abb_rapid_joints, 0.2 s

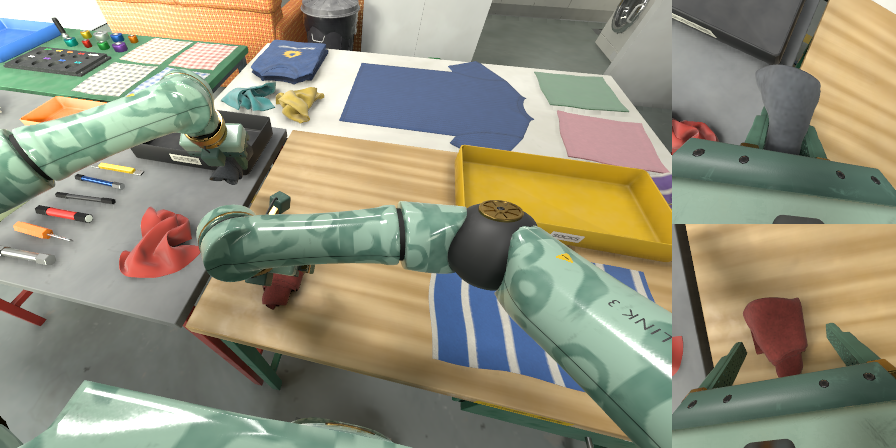R joints 75 -18 -98 80 83 -110 137, 384 166 926, 41 -1 -91, 0 -100 1, 108. L joints 72 52 -72 93 84 -88 75, 581 323 984, 41 6 -91, 14 -99 0, 34. Torso joints 375. Base. Head 10 52. Camera 128 14 1404, 61 11 -79, 17 -99 0
T_ROB_R: MoveAbsJ [75.0,-17.7,-98.2,80.2,83.0,-109.6,136.6], vmax, fine, tool0;
T_ROB_R: g_MoveTo 108.2;
T_ROB_L: MoveAbsJ [72.3,51.8,-71.8,93.2,83.7,-88.3,75.4], vmax, fine, tool0;
T_ROB_L: g_MoveTo 33.5;
Set_torso [374.6];
Set_base [0.0,0.0,0.0];
Set_head [9.9,52.0];

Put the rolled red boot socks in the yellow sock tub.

T_ROB_R: MoveAbsJ [73.0,-19.1,-99.1,76.4,79.7,-106.4,133.8], vmax, fine, tool0;
T_ROB_L: g_MoveTo 33.2;
Set_base [-0.1,0.0,0.0];
